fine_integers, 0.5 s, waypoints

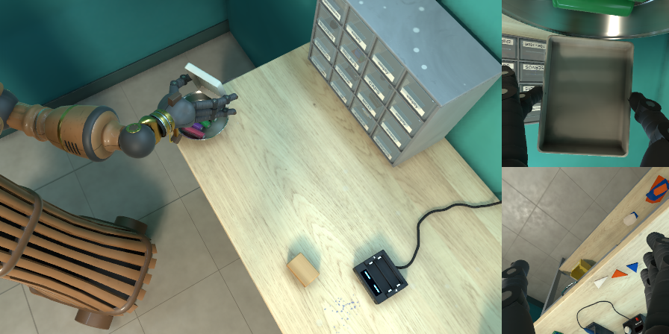R 699 -237 1114, 0 0 -100, 0 100 0, 126, tips 0 -75 145, 23 74 147, 0 74 147, -23 74 147. L 417 435 994, 34 88 -32, -93 36 0, 93, tips 0 58 145, 23 -84 143, 0 -53 147, -23 -78 145. Camera 693 -70 1825, -13 37 -92, 96 26 -3
69932,-23692,111423,4,-31415,4,12610,0,-7530,14509,2303,7362,14674,0,7362,14674,-2303,7362,14674,41698,43451,99447,-11275,16328,8039,9331,0,5826,14503,2303,-8352,14338,0,-5275,14691,-2303,-7849,14476

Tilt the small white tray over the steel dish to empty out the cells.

69969,-23667,111409,8,-31415,6,12610,0,-7528,14510,2303,7361,14675,0,7361,14675,-2303,7361,14675,41845,43555,99547,-11473,16328,7945,7831,0,3038,14429,2303,-8840,13974,0,-1201,14033,-2303,-7872,14477
